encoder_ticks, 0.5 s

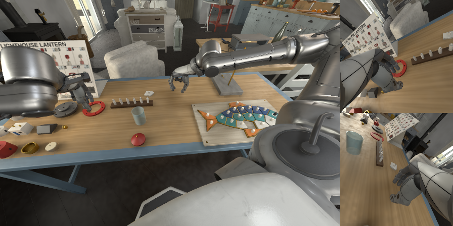R joints 81 94 -87 131 80 -34 23, 567 -299 61, 4 5 -100, 77 63 6, 35, tips 14 25 134, 25 76 135, 7 76 135, -11 44 71. L joints 95 63 -86 134 60 -78 97, 584 119 109, 0 0 -100, -100 0 0, 35, tips 14 -25 134, 25 -76 135, 7 -76 135, -11 -43 71. Torso joints 554. Base. Head -26 48. Camera 126 -36 437, 60 -29 -74, -44 -90 0
2970,3113,1058,3537,2957,1662,2312,35,14,25,134,25,76,135,7,76,135,-11,44,71,3126,2762,1075,3572,2730,1158,3157,35,14,-25,134,25,-76,135,7,-76,135,-11,-43,71,554,0,0,2048,1754,2593

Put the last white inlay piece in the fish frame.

2994,2876,1079,3390,2849,1594,2467,35,14,24,134,26,76,135,7,76,135,-11,44,71,3124,2762,1074,3574,2726,1158,3159,36,14,-25,134,26,-77,136,7,-75,135,-11,-44,71,556,0,0,2048,1754,2593
